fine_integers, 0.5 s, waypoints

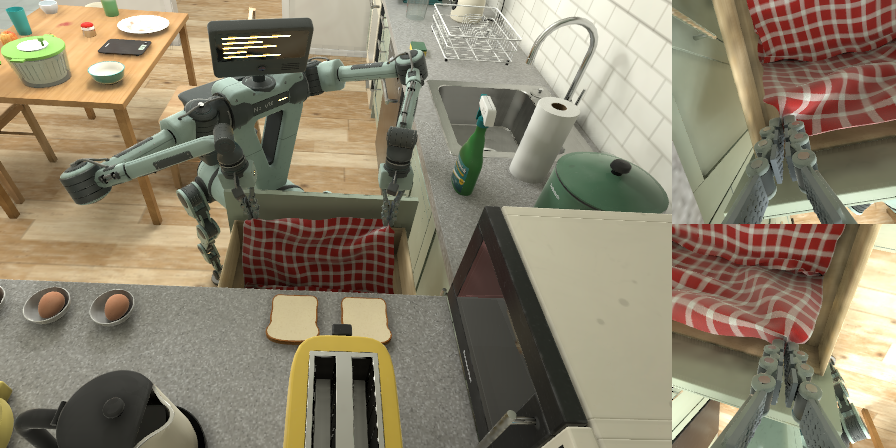R 346 -252 893, 9 16 -98, -70 -69 -18, 2. L 609 16 887, 11 -11 -99, -71 -71 0, 2. Camera 1059 -709 1686, -47 53 -70, 70 71 6
34555,-25172,89321,-27275,11377,-318,249,60875,1601,88736,28413,-11805,2197,232

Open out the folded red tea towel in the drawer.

33098,-24887,107561,-23405,9759,-5422,484,59720,2797,107093,26299,-10890,7300,0
